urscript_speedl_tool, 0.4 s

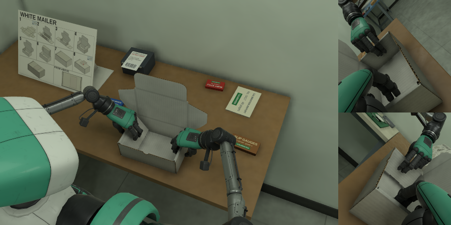R -12 1041 696, -16 97 19, -89 -23 40, 19, tips 15 30 124, 24 64 125, 6 64 125, -10 40 66, -21 39 59. L -210 1038 780, 11 99 5, -92 8 38, 29, tips 15 -27 124, 23 -71 125, 6 -71 125, -10 -40 63, -21 -39 57. Base. Camera 1094, -4 76 65, 100 6 0

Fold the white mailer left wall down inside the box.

speedl(in_tool([0.000, 0.000, 0.000, 0.00, 0.00, 0.00]), a=5) # right
rq_move(204) # right
set_thumb([0.000, 0.000, 0.000]) # right
set_index([0.000, 0.000, 0.000]) # right
set_middle([0.000, 0.000, 0.000]) # right
set_ring([-0.002, 0.003, 0.001]) # right
set_little([0.000, 0.000, 0.000]) # right
speedl(in_tool([0.001, 0.013, -0.004, 0.09, -0.01, -0.01]), a=5) # left
rq_move(227) # left
set_thumb([0.003, -0.008, -0.002]) # left
set_index([0.000, 0.005, 0.000]) # left
set_middle([0.000, 0.005, 0.000]) # left
set_ring([0.000, 0.000, 0.000]) # left
set_little([0.000, 0.000, 0.000]) # left
set_base([0.000, 0.000, 0.000])
